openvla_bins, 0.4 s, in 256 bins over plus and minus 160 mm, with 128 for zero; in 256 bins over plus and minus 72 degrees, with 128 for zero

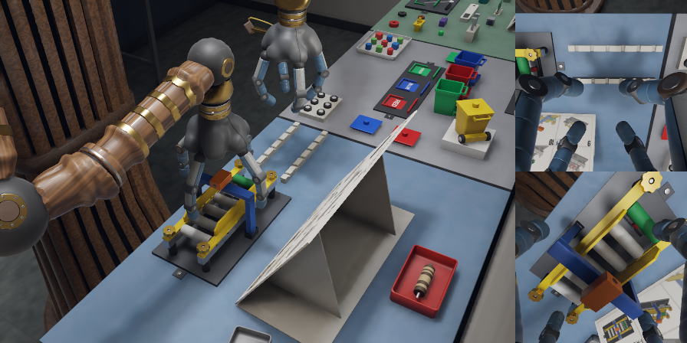R -76 28 1084, 2 78 63, 85 32 -43, 172, tips 0 -96 179, 95 0 179, 0 95 179, -95 0 179. L 76 -176 1206, 2 77 63, -22 -62 76, 70, tips 0 45 179, 44 0 179, 0 -44 178, -44 0 179. Base. Camera 827, -3 -77 -63

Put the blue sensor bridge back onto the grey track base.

125 103 102 128 126 126 224 128 128 128 128 128 128 128 128 128 128 128 128 128 128 128 128 128 128 91 128 128 128 128 128 128 128 128 128 128 128 128 128 128 128
